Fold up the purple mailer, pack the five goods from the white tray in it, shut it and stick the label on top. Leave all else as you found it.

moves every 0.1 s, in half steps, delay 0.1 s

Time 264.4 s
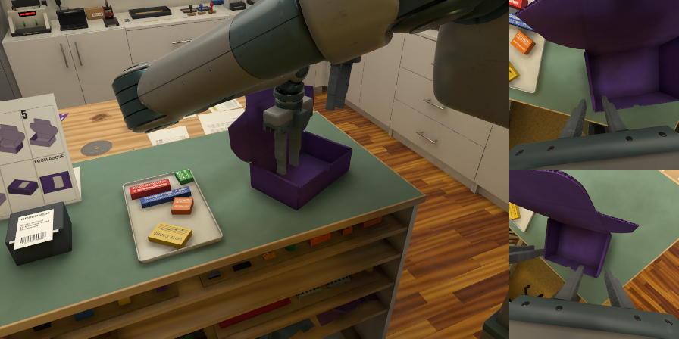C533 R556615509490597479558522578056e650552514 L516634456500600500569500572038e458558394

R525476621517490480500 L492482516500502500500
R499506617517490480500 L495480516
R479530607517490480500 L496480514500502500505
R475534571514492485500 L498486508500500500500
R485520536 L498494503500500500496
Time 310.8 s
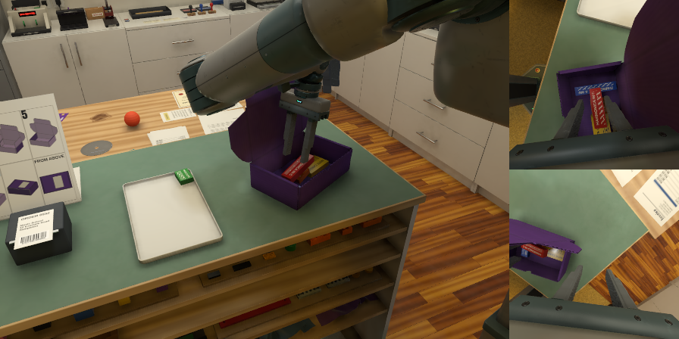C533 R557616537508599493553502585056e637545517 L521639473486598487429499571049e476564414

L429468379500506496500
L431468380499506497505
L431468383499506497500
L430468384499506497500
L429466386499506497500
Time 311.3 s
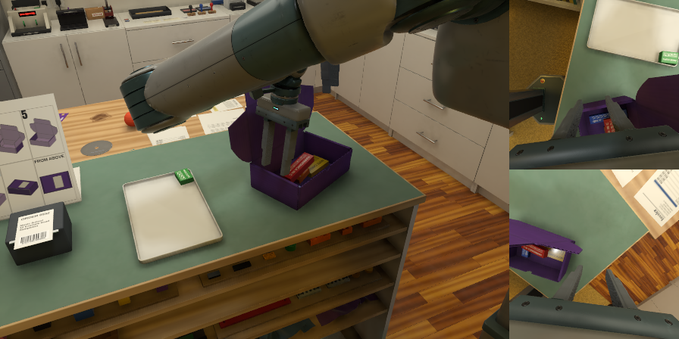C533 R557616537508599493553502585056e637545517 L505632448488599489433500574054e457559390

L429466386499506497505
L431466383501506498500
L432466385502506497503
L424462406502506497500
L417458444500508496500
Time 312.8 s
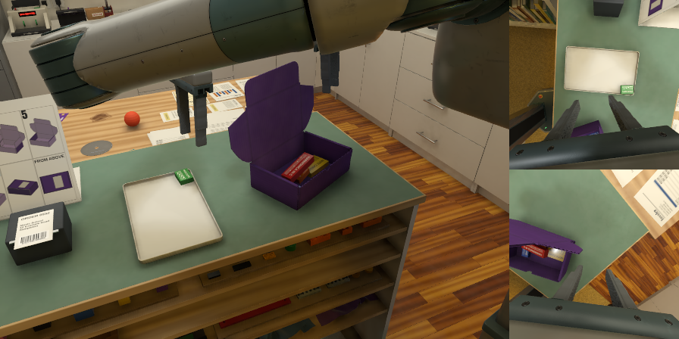C533 R556616537508599493553502585056e637545517 L455609462496600495444502583074e443537376

L427470612504506500500
L429480609504508500500
L445520590506508499500
L464568567506508499500
L487608541506506499500
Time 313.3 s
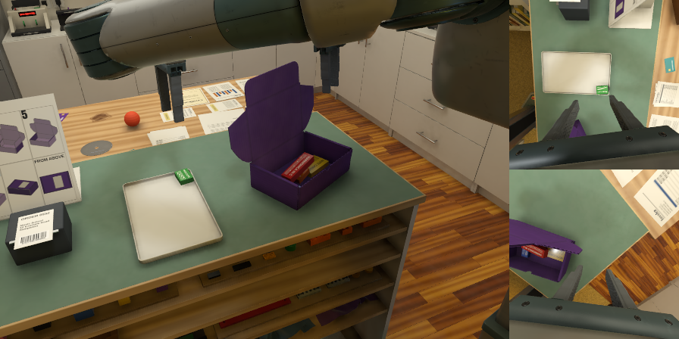C533 R556616537508599493553502585056e637545517 L442610482498600497449502586073e449536393

L501628524504506500500
L514636516503508499500
L521636515504510498500
L526630516504510498500
L526616516506508499500
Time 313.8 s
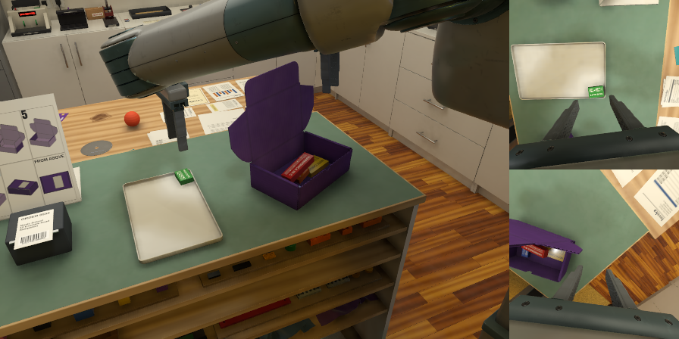C533 R556616537508599493553502585056e637545517 L444637487500600499454501589073e457548401

L520580510504506500500
hold
hold
hold
hold
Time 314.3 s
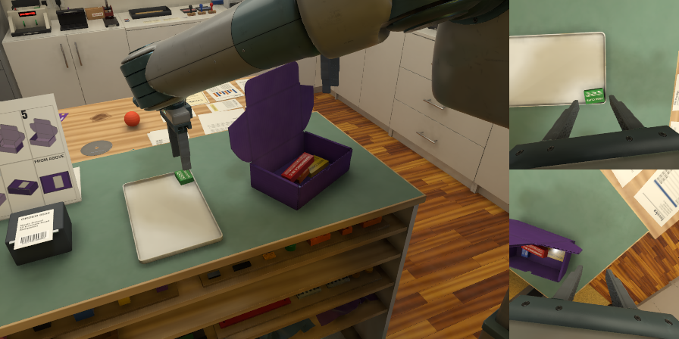C533 R556616537508599493553502585056e637545517 L443648487500600499454500589073e460553403

hold
L529524506504508498505
L529550506504510498500
L530560504504510498497
L530542509504510498500
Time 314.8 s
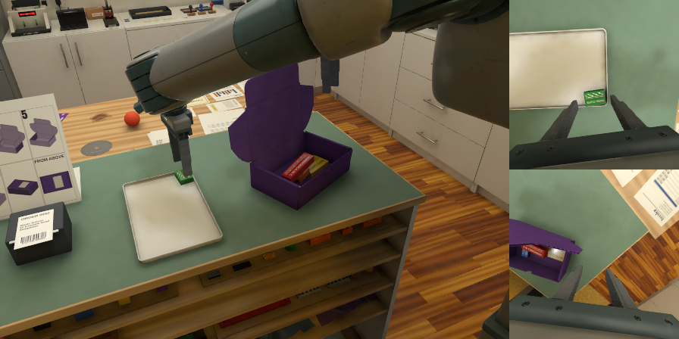C533 R557616537508599493553502585056e637545517 L443656487500600500455500589076e463557404

L531520510
hold
hold
L540488515506510499474
hold
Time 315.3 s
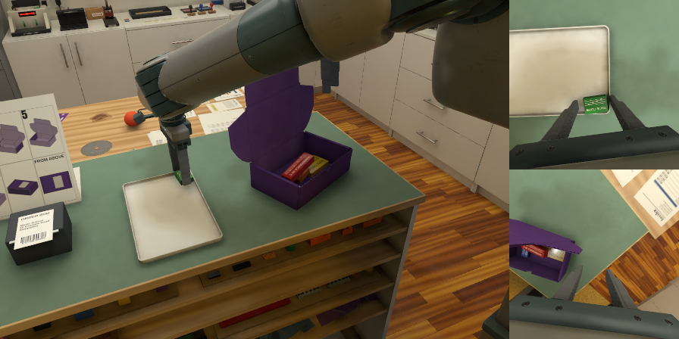C533 R556616537508599493553502585056e637545517 L442659486500600499454501589055e465558405

hold
hold
L542486516
L538474514
L533458511504508498500
L522420506504510498500
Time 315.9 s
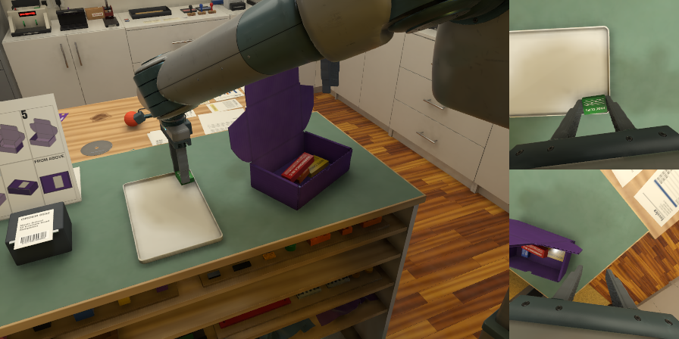C533 R556616537508599493553502585056e637545517 L441657486500600500454500589055e463557404

L514390499503512499500
L504368490503518499500
L499366483501524498500
L493368477501528498500
L488370474501528498500
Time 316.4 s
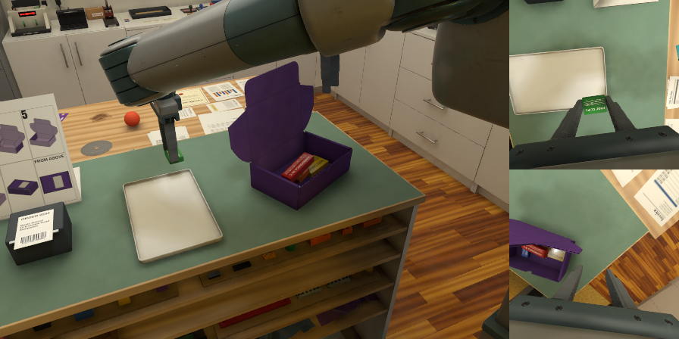C533 R556616537508599493553502585056e637545517 L437633482499600500462500593055e453545395

L484372472501526498500
L481372470499526497500
L482372468499526497500
L484374465499528497500
L512396453500528500500
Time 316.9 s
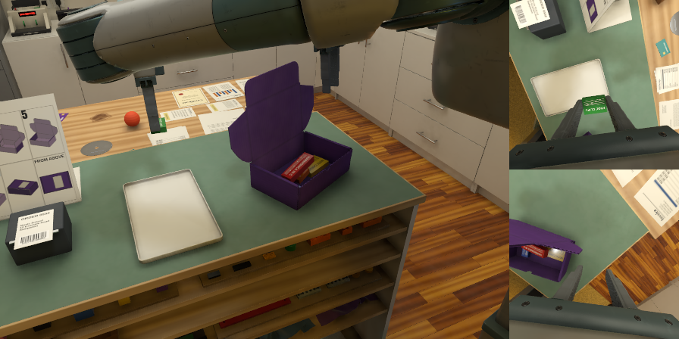C533 R556616537508599493553502585056e637545517 L431606476500600500480499598055e445532386

L547422442500528500500
L581458433500526500500
L602482429498526499500
L615500427498524499500
L619506428498524499500
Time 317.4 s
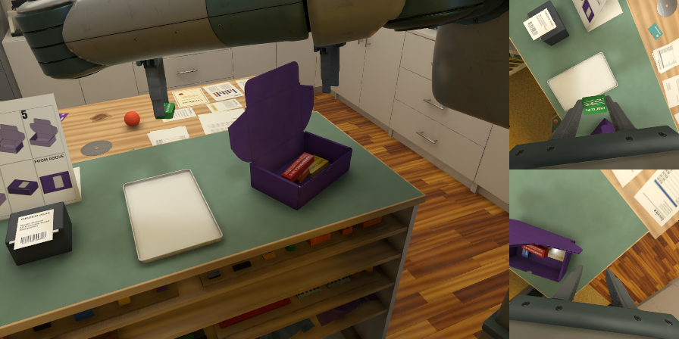C533 R556616537508599493553502585056e637545517 L448596461499600501502499600055e441528372

L622506427498522499500
L623506430498524496500
L628508437498524496500
L626516451498524499500
L624532485498524499500
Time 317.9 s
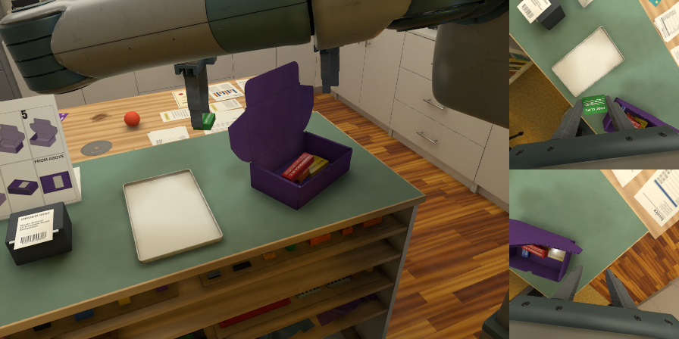C533 R556616537508599493553502585056e637545517 L471597448499600501518499598055e440530365

L621548520498524499500
L616558548498524499500
L612560559500524500500
L612562559500524500500
L610560558501524498500
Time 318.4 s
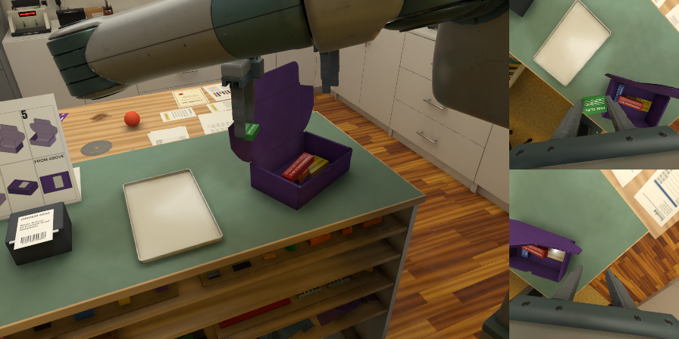C533 R556616537508599493553502585056e637545517 L495608457499600500535500594055e447540385

L609562555501524498500e564546614
L608560557503524499500
L608560557502524501500
L610558558502524501500
L612558559500524500500
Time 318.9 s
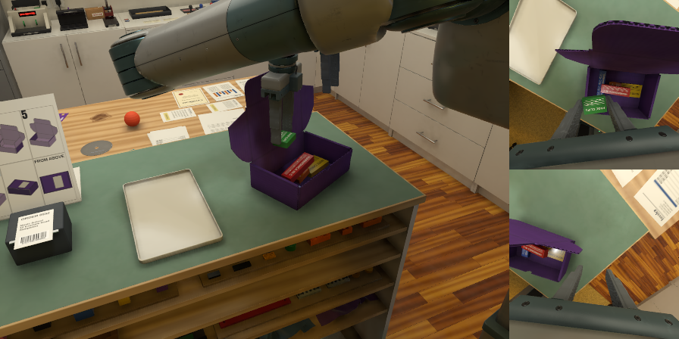C533 R557616537508599493553502585056e637545517 L518621469500600500551500586055e460549406

L611558561501524498500
L609558560503524499500
L604558557503524499500
L598556551502522501500
L585550545502520501500
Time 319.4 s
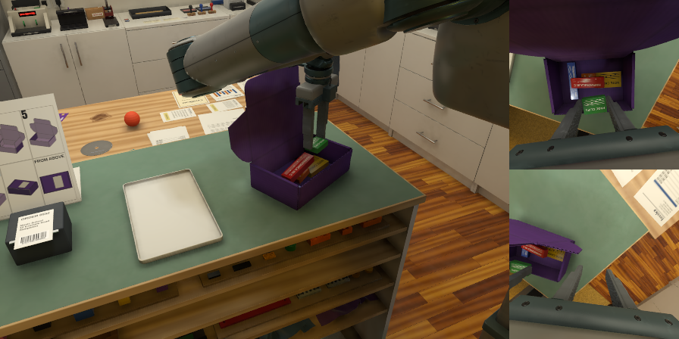C533 R557616537508599493553502585056e637545517 L540633482500600500565500576055e479557423

L559534529
hold
hold
hold
hold
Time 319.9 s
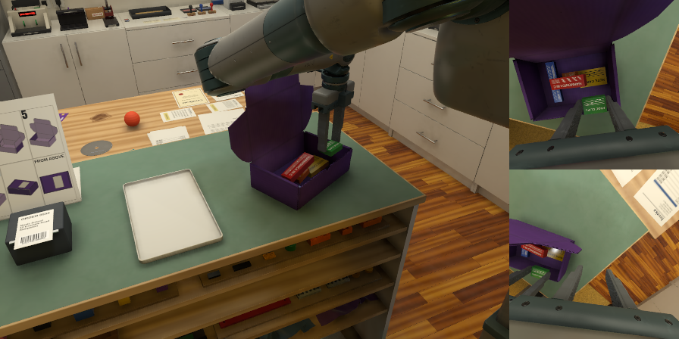C533 R557616537508599493553502585056e637545517 L548638487500600501569500572055e486559428

hold
L501536498
L500570500
L500600500
L499602502
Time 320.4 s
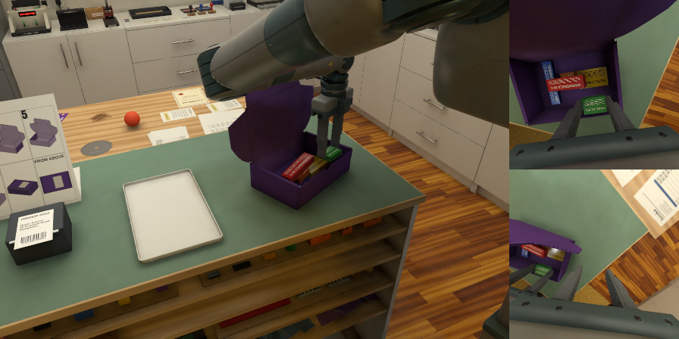C533 R557616537508599493553502585056e637545517 L548647487500600500569500572055e488563427

L498586499501500498500
L498560499501500498514
L499532497501500498512
L500514496
hold
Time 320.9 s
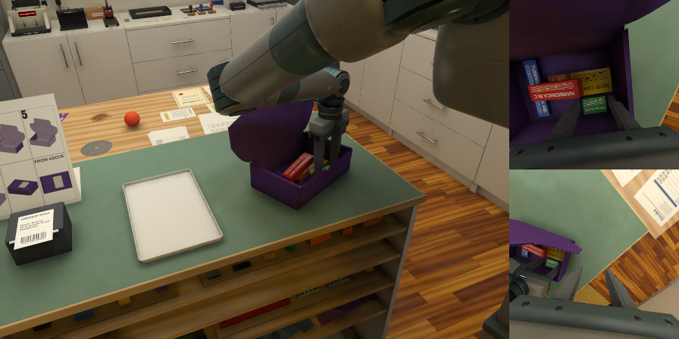C533 R557616537508599493553502585056e637545517 L547659488501600500569500572067e491568425

L500496496
L500472496
L499442497
L499412497e488464519
L499396497e486456519
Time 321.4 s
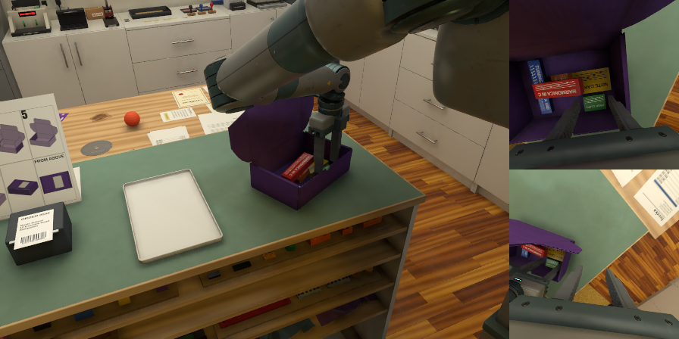C533 R557616537508599493553502585056e637545517 L547651488501600501569499572067e489565426

L502392497e486452522
L502398497499502502500e491452523
L502430497
hold
hold
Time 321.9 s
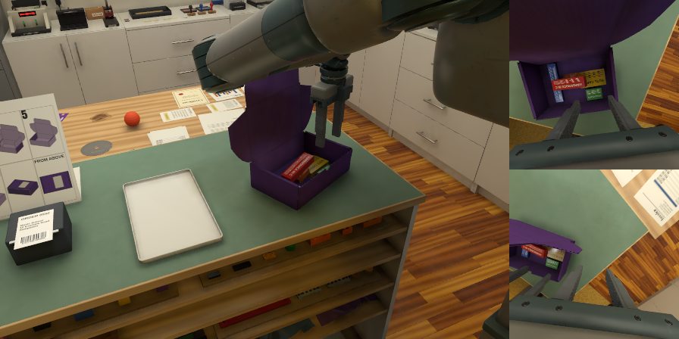C533 R557616537508599493553502585056e637545517 L547633488500600500570500572067e485557428

hold
hold
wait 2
L500500493
L498500492
hold
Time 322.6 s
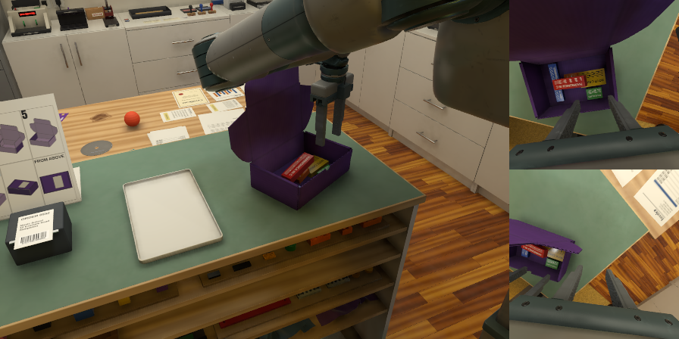C533 R557616537508599493553502585056e637545517 L547633487500600500570500572067e485557428

L497502493
hold
hold
hold
R487500490498494499518 L477480469500500500505
R474502484497490498536 L449460445500500500508
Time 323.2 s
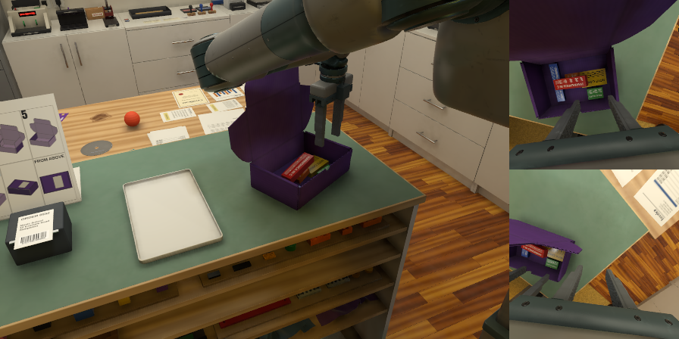C533 R557616537508599493553502585056e637545517 L547633487500600500570500572067e484556428

R460500480495486497500 L421450437499504497500
R455500477495486497511 L408456443498508496509
R455500477497486498500e411506481 L397468461496516495500
R461502476496488500505 L392476474494522494509
R462504474497490501500 L389482481494524491500
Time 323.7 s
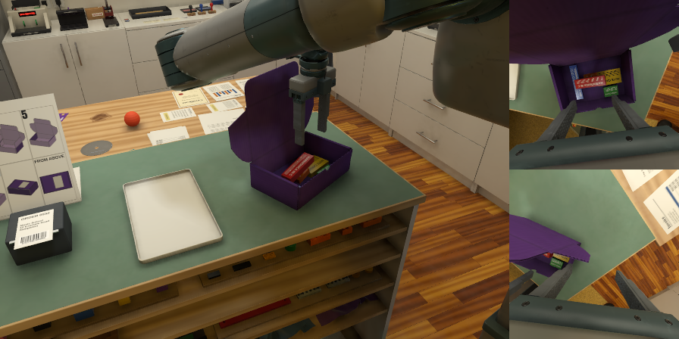C533 R548616533511599490544504590108e627545515 L526624476503600499575499566093e466549414

R465504474497492501505 L387484485494524491509
R464504471500492500500 L385484485494524491500
R466506472500494500500 L380482485493526493509
R465506476500494500500 L379480487495526492500
R468506483499496502500 L384480490495524492503
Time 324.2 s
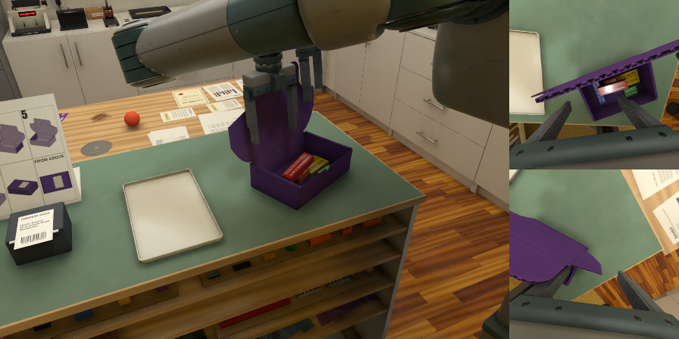C533 R540617528511599490539505592113e619545513 L501620474509599493586496551111e455542402

R467504492 L397488503496520495500
R470504496501498503489 L419492518496516495488
R464504482 L467498534
R463504465502502501495 L511500540498502499493
R475500461501516498500 L534500528498486503500
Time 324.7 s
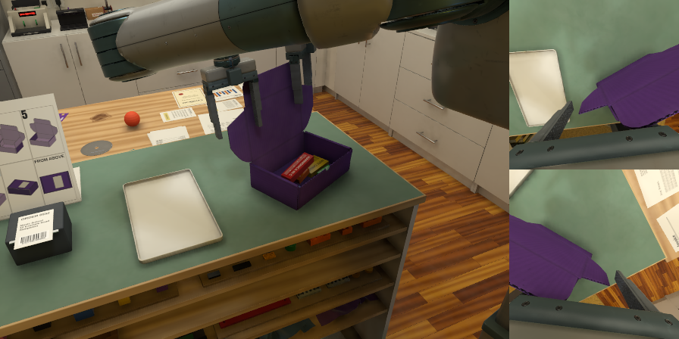C533 R533618527511599490537506593097e612545511 L486618477512599490591493542097e453539401

R495498466502532497495 L531498510497470505495
R510496476505544496500 L524498491496456507500
R517496480506548494492 L521498485496452507492
R516496482506548494500 L521498485494452506500
R514496481506548494490e476514485 L520498486495452504490
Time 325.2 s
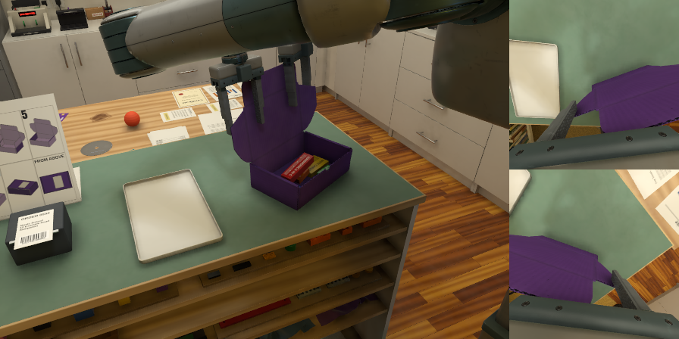C533 R532618521511599490559502580084e613547511 L492618479511599490578498563084e455539403

R513496480505550496500 L522498488495452504500
R512496477503550495489 L522498490495450504489
R510496476503548495500 L526498492494452506500
R506498475503544495489 L525498497493454503489
R499500476503542495500 L524498503493458503500
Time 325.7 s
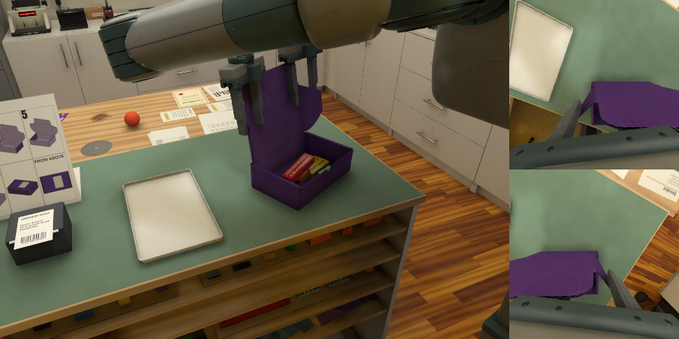C533 R534617517511599490583497555053e615550510 L495617477510599490552503586053e455541403

R493500477503538495492 L523498509495462504492
R489500477502532497500 L520498513496470502500
R488500478502522497500 L519500514498478503500
R490500482501512498500
L510500504500494500500
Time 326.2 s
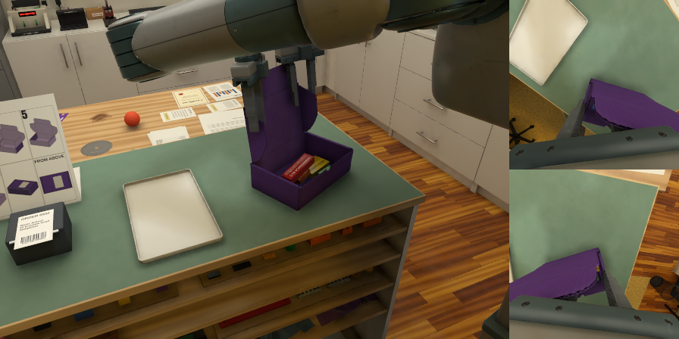C533 R532617513511599490594493533044e613551509 L500617479511599490529507595044e457541406

R499500494 L504500500
R500500496499500502503 L503500499500500500503
L503500499500500500500
R504500498500500500525 L502500497500500500524
R520500505500496500500 L496500479500504500500
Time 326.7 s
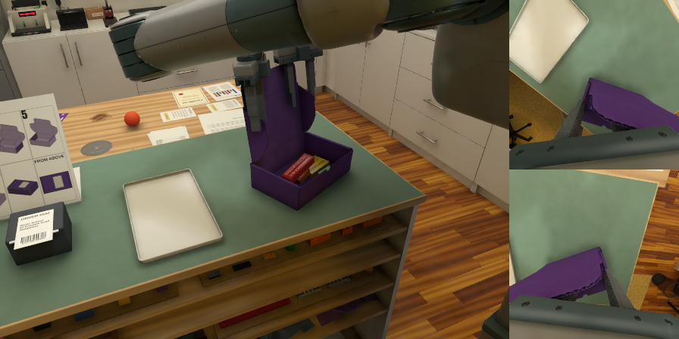C533 R532617513511599489594493533073e613551509 L500617479511599490529507596072e457541406

R539496512499490502517 L489496460501510498518
R551484520499486502500 L482484449501514498500
R553464525499484502494 L478462449503516499494
R547432534499486502500 L468430450503514499500
R543410541499488502500e508432526 L461410453501512498500
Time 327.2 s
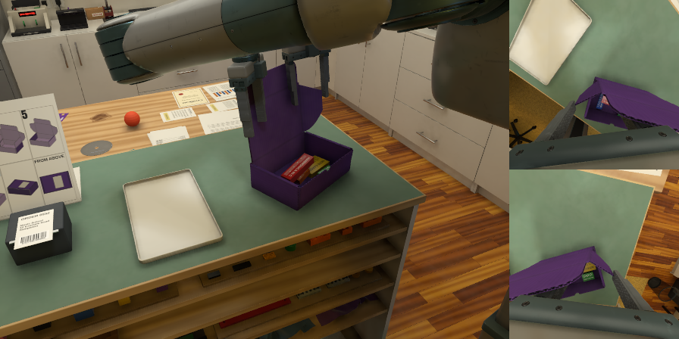C533 R540613517511599490591494540084e621548513 L496613472511599490537505593084e451538397

R531426530497492501500e493438519 L470426465
L485460482498504499500
R506490501
hold
hold
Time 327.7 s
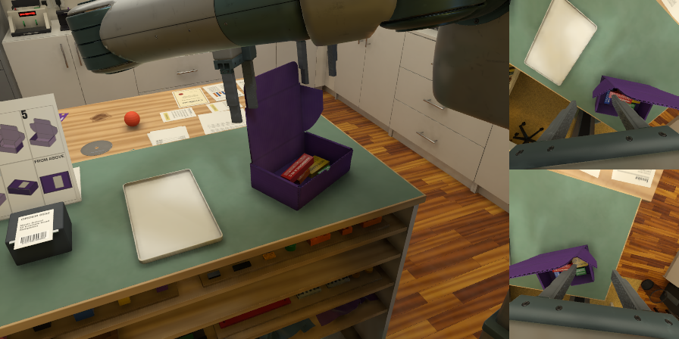C533 R544602522511599489590495544084e625540516 L491602467511599490540505591084e448533393

L504500498
hold
hold
hold
hold
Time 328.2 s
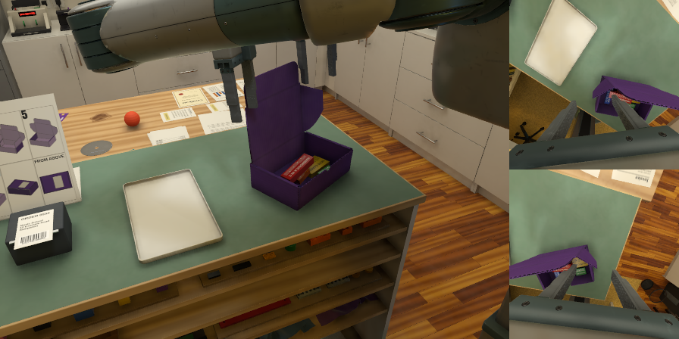C533 R544602522511599489590495544084e625540516 L491602467511599490540505591084e448533393

hold
R502500497
L506500499
R505496496 L507500500
hold
L504500500
hold
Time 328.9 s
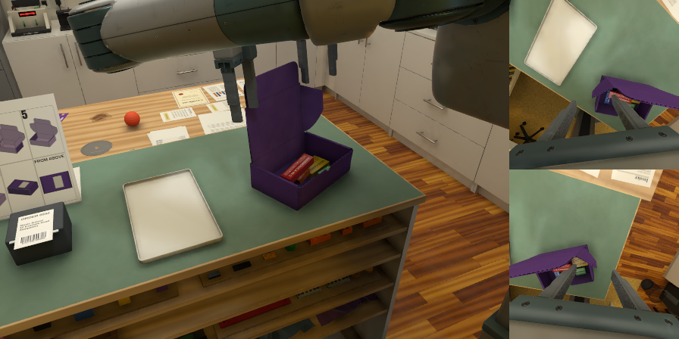C533 R545601522511599489590495544084e625540516 L491602467511599490540505591084e448533393

hold
hold
R504500505501514506494 L512484507503514502470
R508500514500528512489 L522468518506528501460
R511500523501540514500 L531454526508538502460
R516502528500544516494 L533450530508540502460
